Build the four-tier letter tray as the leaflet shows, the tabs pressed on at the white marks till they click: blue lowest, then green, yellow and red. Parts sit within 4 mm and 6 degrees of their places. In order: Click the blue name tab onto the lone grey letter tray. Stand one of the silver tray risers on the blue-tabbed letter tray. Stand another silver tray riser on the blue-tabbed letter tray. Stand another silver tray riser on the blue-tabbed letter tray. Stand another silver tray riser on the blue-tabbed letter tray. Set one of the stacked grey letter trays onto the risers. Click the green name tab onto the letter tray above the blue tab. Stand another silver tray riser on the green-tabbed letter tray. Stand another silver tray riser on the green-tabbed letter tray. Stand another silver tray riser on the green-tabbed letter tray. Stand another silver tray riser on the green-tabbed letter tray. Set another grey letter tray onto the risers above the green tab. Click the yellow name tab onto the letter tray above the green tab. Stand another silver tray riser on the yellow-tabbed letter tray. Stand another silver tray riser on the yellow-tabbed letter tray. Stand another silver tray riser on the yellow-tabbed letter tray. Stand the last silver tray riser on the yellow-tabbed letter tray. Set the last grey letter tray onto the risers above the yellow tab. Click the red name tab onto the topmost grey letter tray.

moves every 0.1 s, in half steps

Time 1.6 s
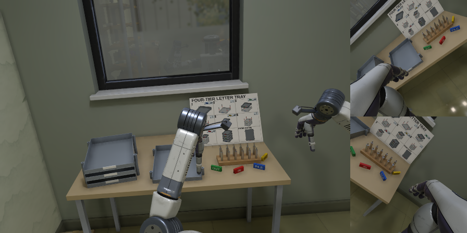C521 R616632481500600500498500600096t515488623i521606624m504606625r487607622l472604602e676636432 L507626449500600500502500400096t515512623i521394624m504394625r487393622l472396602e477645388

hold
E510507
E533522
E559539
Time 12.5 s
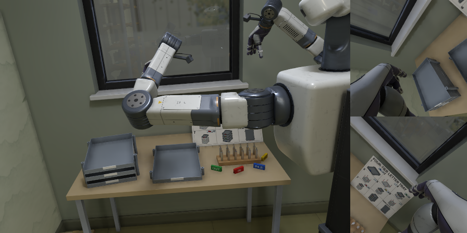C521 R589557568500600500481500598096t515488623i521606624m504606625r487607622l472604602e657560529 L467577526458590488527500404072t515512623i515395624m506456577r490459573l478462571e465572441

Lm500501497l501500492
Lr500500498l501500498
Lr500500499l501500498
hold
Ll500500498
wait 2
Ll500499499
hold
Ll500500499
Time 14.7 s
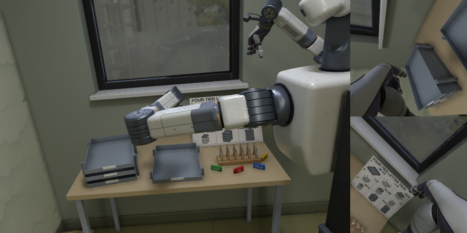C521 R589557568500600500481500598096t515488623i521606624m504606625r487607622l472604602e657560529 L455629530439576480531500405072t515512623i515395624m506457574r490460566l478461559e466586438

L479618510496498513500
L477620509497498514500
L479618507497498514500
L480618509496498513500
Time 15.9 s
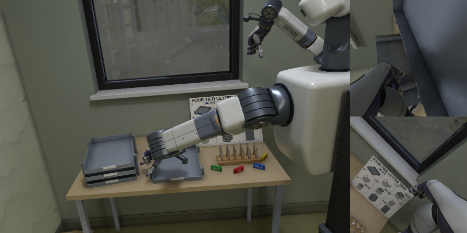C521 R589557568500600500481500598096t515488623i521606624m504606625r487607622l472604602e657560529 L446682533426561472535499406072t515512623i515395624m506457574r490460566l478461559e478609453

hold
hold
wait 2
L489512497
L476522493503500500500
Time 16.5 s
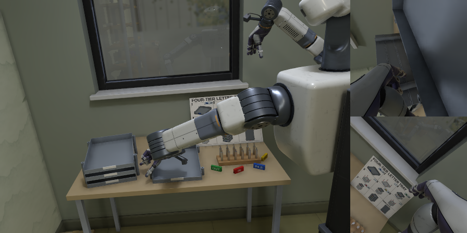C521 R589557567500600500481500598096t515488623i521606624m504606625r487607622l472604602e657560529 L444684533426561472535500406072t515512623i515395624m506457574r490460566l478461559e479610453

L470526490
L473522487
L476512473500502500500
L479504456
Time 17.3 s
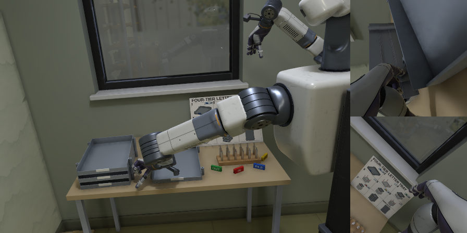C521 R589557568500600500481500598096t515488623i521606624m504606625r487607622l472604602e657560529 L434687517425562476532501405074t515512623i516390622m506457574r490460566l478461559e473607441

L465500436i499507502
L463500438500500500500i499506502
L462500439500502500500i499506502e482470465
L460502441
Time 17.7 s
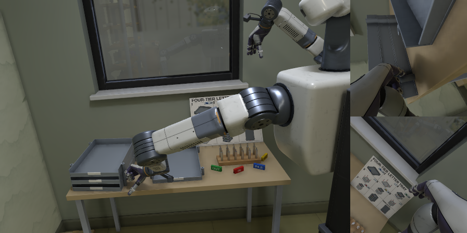C521 R589557568500600500481500598096t515488623i521606624m504606625r487607622l472604602e657560529 L427687506425562477530501405073t515512623i515392623m506457574r490460566l478461559e469602432

L459500442i499507502
L457500441499500501500
L456500442
L453502442
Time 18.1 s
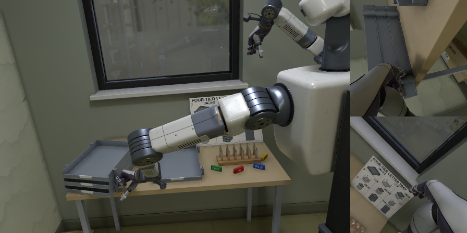C521 R589557568500600500481500598096t515488623i521606624m504606625r487607622l472604602e657560529 L420687496425562477529501404071t515512623i515395624m506457574r490460566l478461559e467597426

L452500444500500500500
L452500446
L450500448
L450502451499500499500
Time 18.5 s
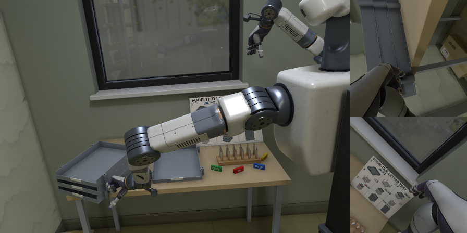C521 R589557567500600500481500598096t515488623i521606624m504606625r487607622l472604602e657560529 L410688485424562478529501404071t515512623i515396624m506457574r490460566l478461559e466594421

L448500451i500504501
L449500455500502500500i500505501
L452500460i500506501
L459500468i500506502
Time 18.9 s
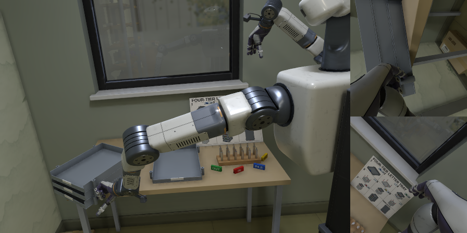C521 R589557568500600500481500598096t515488623i521606624m504606625r487607622l472604602e657560529 L400688476424562479527501404070t515512623i515398624m506457574r490460566l478461559e466592418

L476500482i500506502
L491500492i500506502
Li500506501
Li500506501
hold
Li500506501
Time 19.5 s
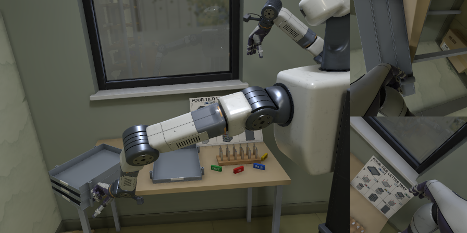C521 R589557568500600500481500598096t515488623i521606624m504606625r487607622l472604602e657560529 L398687475424562479528501404068t515512623i515401625m506457574r490460566l478461559e466591417

hold
hold
Li500506502
hold
Li500507501
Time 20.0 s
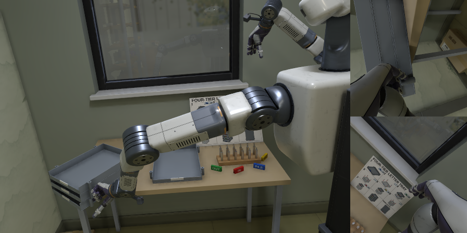C521 R589557568500600500481500598096t515488623i521606624m504606625r487607622l472604602e657560529 L398687475424562479528501404068t515512623i515403626m506457574r490460566l478461559e466591417

Li500506501
Li500504501
hold
Li500503500
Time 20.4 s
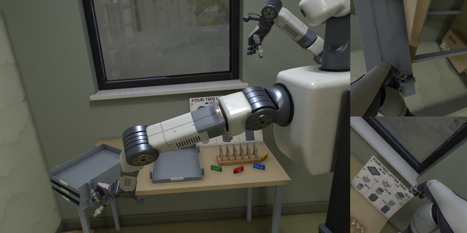C521 R589557568500600500481500598096t515488623i521606624m504606625r487607622l472604602e657560529 L398687475424562479528501404067t515512623i515403626m506457574r490460566l478461559e466591417

Li500502500
L504498501i500501500
L517492506
L533480510i500501500
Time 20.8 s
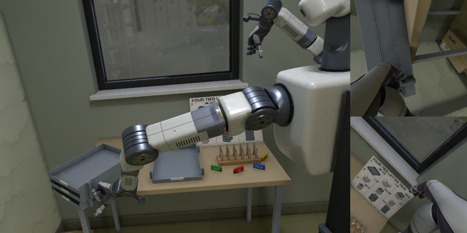C521 R589557568500600500481500598096t515488623i521606624m504606625r487607622l472604602e657560529 L400687475424562478528500404067t515512623i516404626m506457574r490460566l478461559e465591417

L548464514i500493498
L555458515i500491498
L558464518501504496500i500492498
L564478521501508490500
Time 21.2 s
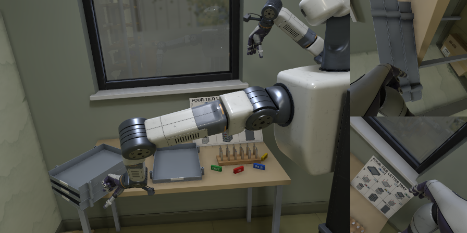C521 R589557568500600500481500598096t515488623i521606624m504606625r487607622l472604602e657560529 L411679479425563480526501403071t515512623i515396624m506457574r490460566l478461559e464584414

L579488525501510487500
L595494530503512486500
L603496532503514486500i500497499
L606494532503514486500
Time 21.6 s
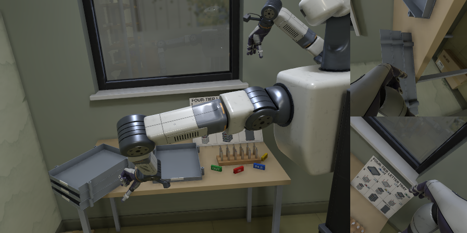C521 R589557567500600500481500598096t515488623i521606624m504606625r487607622l472604602e657560529 L431678485430570488518500402070t515512623i515397625m506457574r490460566l478461559e464581412

L606496532501514484500
L605496531501514484500
L605496534501514484500
L605496534501514484500
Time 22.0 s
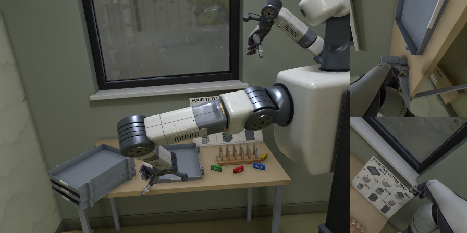C521 R589557567500600500481500598096t515488623i521606624m504606625r487607622l472604602e657560529 L452677492437577495508500400071t515512623i515396624m506457574r490460566l478461559e464581413

L605496534501512484500
L605496534500514483500e501518521
L605496534500514483500e501520524
L605496534500514483500e503524528
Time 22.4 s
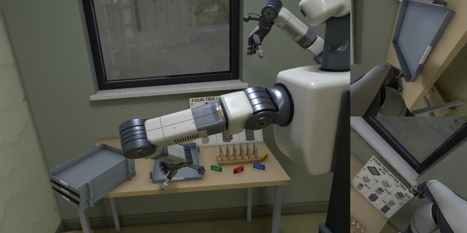C521 R589557567500600500481500598096t515488623i521606624m504606625r487607622l472604602e657560529 L474677499446584501498500400071t515512623i515396624m506457574r490460566l478461559e464585416

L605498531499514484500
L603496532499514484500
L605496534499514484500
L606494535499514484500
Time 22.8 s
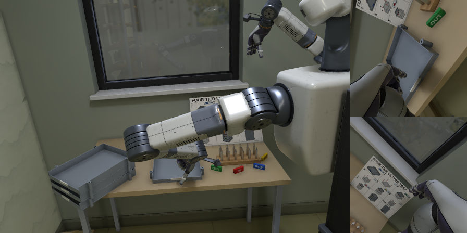C521 R589557567500600500481500598096t515488623i521606624m504606625r487607622l472604602e657560528 L493676505454589505490500401071t515512623i515396624m506457574r490460566l478461559e466592423

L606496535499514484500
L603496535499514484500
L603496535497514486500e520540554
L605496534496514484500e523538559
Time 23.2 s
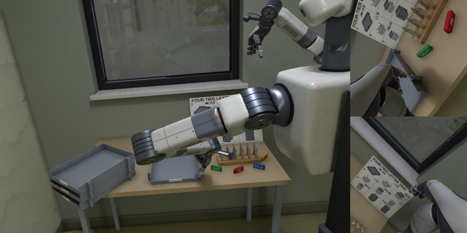C521 R589557567500600500481500598096t515488623i521606624m504606625r487607622l472604602e657560529 L517675513465594507479500402071t515512623i515396624m506457574r490460566l478461559e469601432

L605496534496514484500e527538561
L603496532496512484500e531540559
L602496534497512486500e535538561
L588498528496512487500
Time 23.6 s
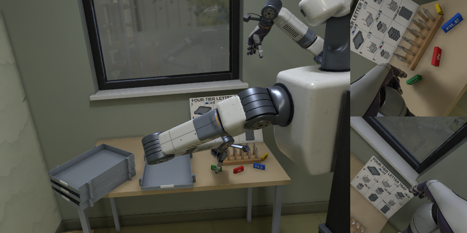C521 R589557567500600500481500598096t515488623i521606624m504606625r487607622l472604602e657560529 L539675520476597507470500405071t515512623i515396624m506457574r490460566l478461559e475609445

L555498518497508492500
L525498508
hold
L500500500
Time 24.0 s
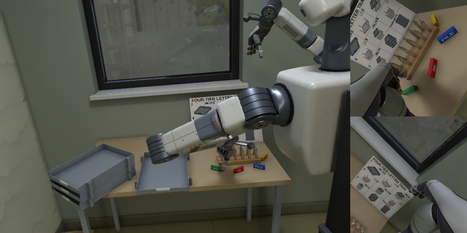C521 R589557567500600500481500598096t515488623i521606624m504606625r487607622l472604602e657560529 L544674522479597507468500405071t515512623i515396624m506457574r490460566l478461559e478611449

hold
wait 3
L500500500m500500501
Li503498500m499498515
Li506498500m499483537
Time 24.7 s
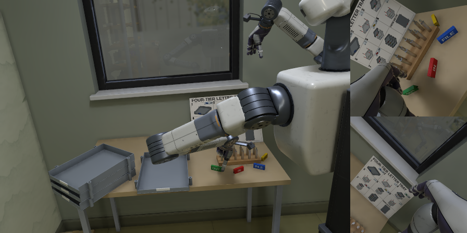C521 R589557567500600500481500598096t515488623i521606624m504606625r487607622l472604602e657560529 L544675522479597507468500405071t515512623i516395624m506457579r490460566l478461559e478611449

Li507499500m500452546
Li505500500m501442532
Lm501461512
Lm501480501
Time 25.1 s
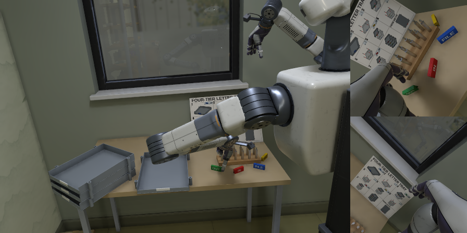C521 R589557568500600500481500598096t515488623i521606624m504606625r487607622l472604602e657560529 L544675522479597507468500405096t515512623i523395624m506402625r490460566l478461559e478611449

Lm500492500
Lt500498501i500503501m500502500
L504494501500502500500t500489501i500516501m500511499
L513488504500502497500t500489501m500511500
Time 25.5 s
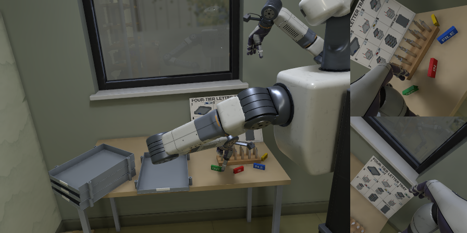C521 R589557568500600500481500598096t515488623i521606624m504606625r487607622l472604602e657560529 L544674522479597507468500405094t515510624i523400625m506401625r490460566l478461559e478611450

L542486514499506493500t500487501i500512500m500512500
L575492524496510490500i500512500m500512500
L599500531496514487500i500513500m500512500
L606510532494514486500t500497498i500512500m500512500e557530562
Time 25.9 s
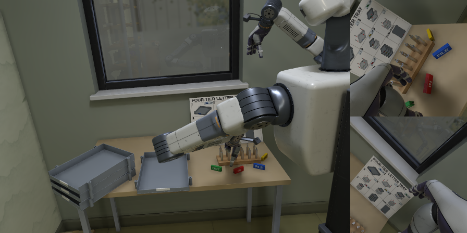C521 R589557567500600500481500598096t515488623i521606624m504606625r487607622l472604602e657560528 L557673526485599506462500408063t515496625i523419625m506416625r490460566l478461559e484615457

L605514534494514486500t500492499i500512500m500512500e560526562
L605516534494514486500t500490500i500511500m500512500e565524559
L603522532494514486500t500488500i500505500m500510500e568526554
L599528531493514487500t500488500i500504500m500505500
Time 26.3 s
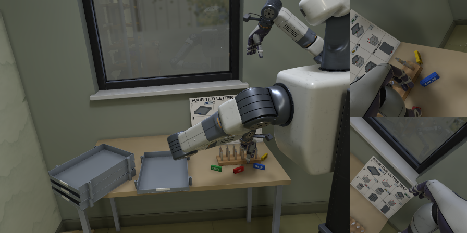C521 R589557567500600500481500598096t515488623i521606624m504606625r487607622l472604602e657560529 L579676533495600502453500412039t515486625i523432625m506431625r490460566l478461559e497620469

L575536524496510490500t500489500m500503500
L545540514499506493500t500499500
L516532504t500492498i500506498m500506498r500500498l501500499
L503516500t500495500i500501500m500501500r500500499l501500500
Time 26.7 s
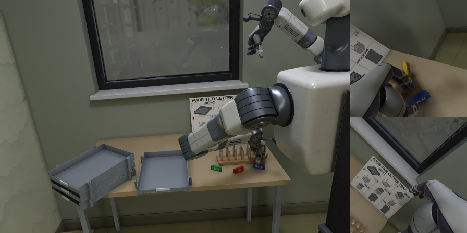C521 R589557568500600500481500598096t515488623i521606624m504606625r487607622l472604602e657560528 L590683536500600500449500414027t515477624i523435625m506435625r490460566l479461559e506624473

L499504499500500500500t500491498i500503499m500503499r500500499l500500499
Lt500501501i500497501m500497501l500499500
Lt500500501r500500501l500500501
L500502500
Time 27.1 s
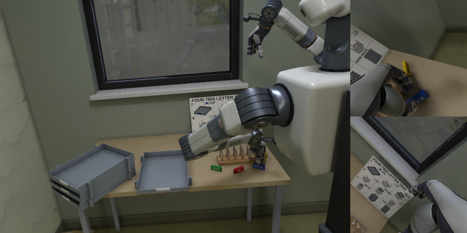C521 R589557568500600500481500598096t515488623i521606624m504606625r487607622l472604602e657560528 L590684536500600500449500414023t515473624i523435625m506435625r490460565l479461559e506625473

L500514497
L499526496t500494500i500505500m500505500
L499528496t500494500
L500522500t500494500i500506500m500505500
